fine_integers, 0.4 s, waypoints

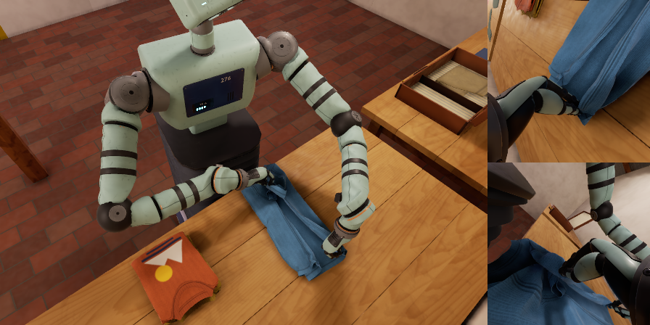R 299 79 844, 4 43 -90, 9 90 43, 0, tips 10 37 103, 17 34 102, 2 44 106. L 593 151 819, 15 39 -91, -10 92 38, 0, tips 14 -33 106, 23 -41 105, 4 -38 106. Base. Camera 802 -265 1713, -55 29 -78, 46 89 0
29886,7902,84419,1574,30382,6947,0,1006,3667,10343,1717,3384,10227,215,4372,10630,59304,15080,81914,-1036,29160,5896,0,1359,-3277,10624,2280,-4096,10521,383,-3779,10552,0,0,0

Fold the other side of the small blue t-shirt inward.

29920,6817,82308,1532,30295,7427,0,1705,6512,8694,1419,1871,9332,440,3021,9912,59340,14198,80756,-1057,28930,6965,0,1473,-5460,9840,1608,-2954,10001,377,-3222,10213,-3,2,-6
